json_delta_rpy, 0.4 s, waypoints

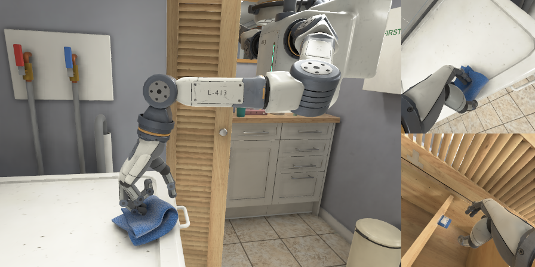R 399 -345 1170, 99 -3 -12, 3 100 -1, 59, tips 15 10 124, 24 84 126, 6 83 125, -10 40 66, -22 39 59. L 465 334 991, -42 -1 -91, -90 -3 42, 50, tips 15 -14 125, 24 -80 125, 7 -79 125, -10 -41 66, -21 -39 60. Camera 471 789 1256, -19 -95 -26, -98 19 4

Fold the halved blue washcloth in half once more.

{"right": {"position": {"x": 0.0, "y": 0.0, "z": -0.1}, "grip": 0.62, "thumb": {"thumb_x": 0.1, "thumb_y": -0.7, "thumb_z": 0.5}, "index": {"index_x": 0.0, "index_y": -0.1, "index_z": 0.0}, "middle": {"middle_x": 0.0, "middle_y": 0.1, "middle_z": 0.0}, "ring": {"ring_x": 0.0, "ring_y": 0.0, "ring_z": -0.2}, "little": {"little_x": 0.3, "little_y": 0.1, "little_z": -0.5}}, "left": {"position": {"x": -5.7, "y": -0.6, "z": 8.2}, "rotation": {"roll": 0.0, "pitch": -4.2, "yaw": 0.2}, "thumb": {"thumb_x": 0.3, "thumb_y": -0.2, "thumb_z": -0.1}, "index": {"index_x": -0.3, "index_y": -0.6, "index_z": 0.8}, "middle": {"middle_x": 0.0, "middle_y": -0.2, "middle_z": 0.0}, "ring": {"ring_x": 0.0, "ring_y": -0.1, "ring_z": -0.2}, "little": {"little_x": 0.2, "little_y": 0.1, "little_z": 0.0}}}
